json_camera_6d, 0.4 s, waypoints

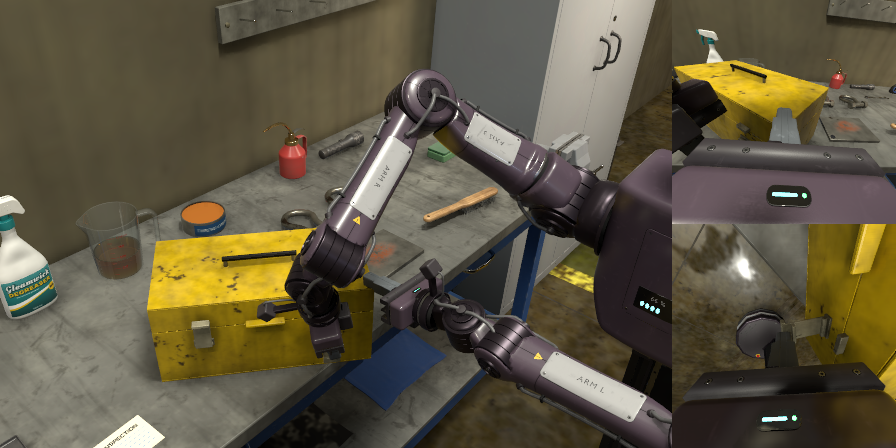R -4 224 1119, 17 68 71, -15 -70 70, 0. L 63 101 1144, -69 -29 66, 72 -38 58, 0. Camera 904, 0 -83 -55
{"right": {"position": [-0.004, 0.224, 1.119], "rotation": [-0.974, 0.225, 0.016, -0.150, -0.699, 0.699], "gripper": 0.000}, "left": {"position": [0.063, 0.101, 1.144], "rotation": [-0.082, -0.879, -0.470, 0.719, -0.379, 0.583], "gripper": 0.000}}

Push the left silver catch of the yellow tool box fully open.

{"right": {"position": [-0.030, 0.192, 1.089], "rotation": [-0.990, 0.143, -0.004, -0.104, -0.702, 0.704], "gripper": 0.001}, "left": {"position": [0.062, 0.106, 1.144], "rotation": [-0.092, -0.883, -0.460, 0.718, -0.379, 0.584], "gripper": 0.000}}
